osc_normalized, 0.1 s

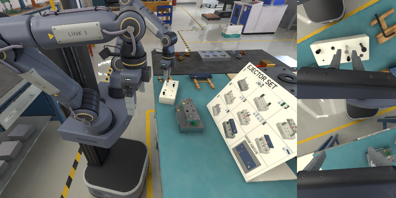R 302 -242 281, 0 0 -100, 0 100 0, 110. L 346 213 109, 0 0 -100, 28 96 0, 26. Base. Camera 433 -616 589, -19 76 -62, 97 22 -2

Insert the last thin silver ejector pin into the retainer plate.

[0.000, 0.000, 0.000, 0.000, 0.000, 0.000, -1.00, 0.001, -0.001, -0.024, 0.000, 0.000, 0.000, 0.53, 0.000, 0.000, 0.000]
